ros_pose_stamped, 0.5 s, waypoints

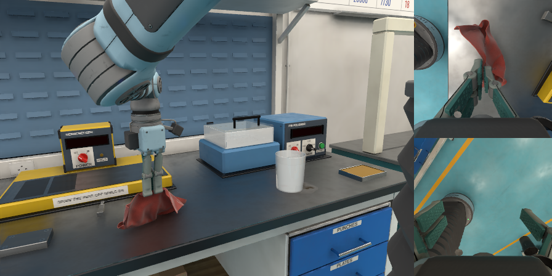R 521 -387 281, 0 0 -100, 0 -100 0, 120. L 312 575 105, 2 3 -100, 56 82 3, 2. Camera -171 233 339, 90 37 -21, 37 -93 -4
right_pose: {position: {x: 0.5210, y: -0.3871, z: 0.2811}, orientation: {x: 1.000, y: 0.000, z: 0.000, w: 0.000}}
right_gripper: {position: 0.1199}
left_pose: {position: {x: 0.3123, y: 0.5749, z: 0.1051}, orientation: {x: 0.295, y: 0.955, z: 0.017, w: 0.005}}
left_gripper: {position: 0.0020}

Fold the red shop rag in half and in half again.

right_pose: {position: {x: 0.5215, y: -0.3871, z: 0.2811}, orientation: {x: 1.000, y: 0.000, z: 0.000, w: 0.000}}
right_gripper: {position: 0.1200}
left_pose: {position: {x: 0.3482, y: 0.5733, z: 0.1781}, orientation: {x: 0.350, y: 0.936, z: 0.029, w: 0.010}}
left_gripper: {position: 0.0000}
